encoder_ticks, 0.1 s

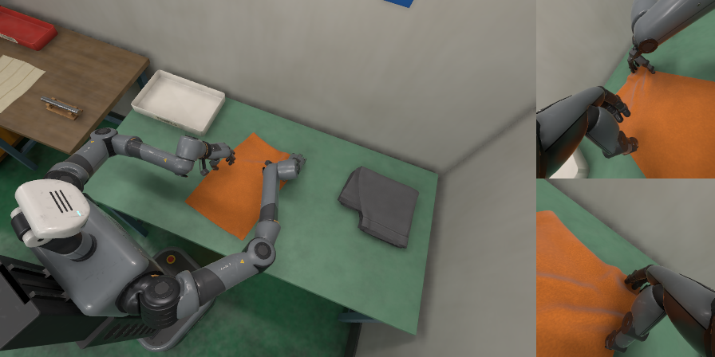R joints 63 34 -66 60 54 -46 35, 768 -140 17, 1 1 -100, 98 21 1, 96, tips 18 -8 122, 29 106 123, 6 107 125, -18 107 121. L joints 45 44 -49 123 34 -86 58, 541 45 134, 0 0 -100, -97 24 0, 40, tips 17 -19 123, 26 -75 125, 6 -75 125, -15 -75 121. Torso joints 606. Base. Camera 189 -400 1162, 37 24 -90, 66 -75 8
2761,2438,1294,2736,2657,1530,2443,96,18,-8,122,29,106,123,6,107,125,-18,107,121,2557,2547,1487,3451,2436,1065,2706,40,17,-19,123,26,-75,125,6,-75,125,-15,-75,121,606,0,0,2048

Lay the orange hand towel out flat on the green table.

2785,2413,1296,2684,2717,1504,2386,96,18,-8,122,29,106,123,6,107,125,-18,107,121,2557,2547,1487,3448,2437,1066,2704,40,17,-19,123,26,-75,125,6,-75,125,-15,-75,121,605,0,0,2048
